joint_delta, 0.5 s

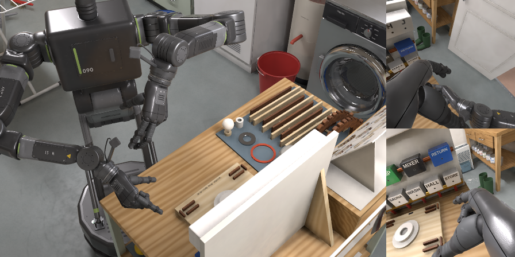R joints 77 26 -92 93 33 -30 119, 554 81 1013, 4 82 -58, 100 -5 0, 72, tips 15 -12 123, 15 105 124, 6 44 74, -10 40 66, -22 39 60. L joints 117 36 -89 86 -71 67 -104, 514 42 1285, -20 -66 -72, -95 -4 30, 96, tips 15 12 123, 23 -106 124, 6 -106 125, -10 -40 66, -21 -39 60. Torso joints 347. Base. Camera 1331 5 2107, -67 17 -72, 27 96 -2

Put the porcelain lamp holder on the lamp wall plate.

R500500500500500500500499t500500500i500500501m500500501r501500500l500500500 L454715394663808174750500t500500500i500500500r500500500l500500500 B500500500
